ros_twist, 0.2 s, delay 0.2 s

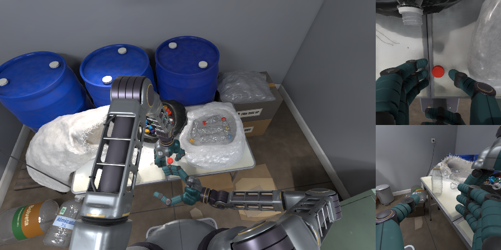R 452 71 103, 45 89 -12, 89 -45 0, 114, tips 0 -73 232, 37 69 234, 0 69 234, -37 69 234. L 629 19 30, -1 0 -100, 0 -100 0, 62, tips 0 46 232, 37 -44 235, 0 -44 235, -37 -44 235. Camera 49 -13 1222, 57 -9 -81, -15 -99 0

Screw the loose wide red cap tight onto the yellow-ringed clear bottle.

right_twist: {linear: {x: 0.000, y: 0.000, z: 0.000}, angular: {x: 0.00, y: 0.00, z: 0.00}}
right_gripper: {position: 0.114}
right_thumb: {thumb_x: 0.000, thumb_y: 0.000, thumb_z: 0.000}
right_index: {index_x: 0.000, index_y: 0.000, index_z: 0.000}
right_middle: {middle_x: 0.000, middle_y: 0.000, middle_z: 0.000}
right_ring: {ring_x: 0.000, ring_y: 0.000, ring_z: 0.000}
left_twist: {linear: {x: 0.000, y: 0.000, z: 0.000}, angular: {x: 0.00, y: 0.00, z: 0.00}}
left_gripper: {position: 0.056}
left_thumb: {thumb_x: 0.000, thumb_y: -0.027, thumb_z: -0.001}
left_index: {index_x: 0.000, index_y: 0.028, index_z: -0.002}
left_middle: {middle_x: 0.000, middle_y: 0.028, middle_z: -0.001}
left_ring: {ring_x: 0.000, ring_y: 0.027, ring_z: -0.001}
